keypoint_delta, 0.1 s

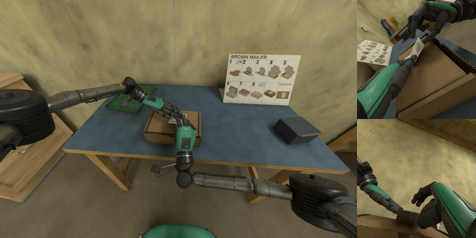R -8 363 360, -20 22 95, 24 -93 26, 20, tips 15 28 124, 24 63 125, 6 64 125, -10 40 66, -21 39 59. L -95 433 452, 16 99 -1, -98 16 10, 28, tips 56 -104 74, 26 -141 100, 4 -153 102, -18 -145 98, -40 -121 88. Base. Head 3 36. Camera 1288, 0 69 72, 100 1 0

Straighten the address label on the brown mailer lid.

R500500500t501500500i500500500m500500500r500500500l499500500 L500500500t500500500i500498497m500500500r500500500l500498497 B500500500
